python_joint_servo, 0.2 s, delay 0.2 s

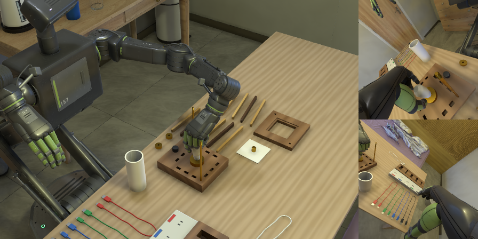R joints 7 115 30 117 -71 79 -142, 369 -327 306, 0 0 -100, 100 0 0, 96, tips 15 -12 123, 21 106 124, 4 106 125, -13 107 122, -28 104 102. L joints 90 18 -75 46 116 -93 -76, 567 85 112, 0 -1 -100, 31 95 -1, 27, tips 15 -18 124, 15 -76 126, 7 -44 74, -10 -40 66, -22 -39 59. Torso joints 257. Base. Camera 1195 -809 1128, -47 61 -64, 80 59 -3
right.servo_j([0.119, 2.011, 0.530, 2.038, -1.247, 1.370, -2.481])
right.gripper.move(0.096)
right.move_thumb(0.015, -0.012, 0.123)
right.move_index(0.021, 0.106, 0.124)
right.move_middle(0.004, 0.106, 0.125)
right.move_ring(-0.013, 0.107, 0.122)
right.move_little(-0.028, 0.104, 0.102)
left.servo_j([1.565, 0.312, -1.313, 0.809, 2.032, -1.616, -1.333])
left.gripper.move(0.027)
left.move_thumb(0.015, -0.018, 0.124)
left.move_index(0.015, -0.076, 0.126)
left.move_middle(0.007, -0.044, 0.074)
left.move_ring(-0.010, -0.040, 0.066)
left.move_little(-0.022, -0.039, 0.059)
torso.move(0.257)
base.move(0.000, 0.000, 0.000)

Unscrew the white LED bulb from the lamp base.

left.servo_j([1.569, 0.299, -1.315, 0.787, 2.029, -1.632, -1.354])
left.gripper.move(0.022)
left.move_thumb(0.015, -0.023, 0.124)
left.move_index(0.015, -0.069, 0.126)
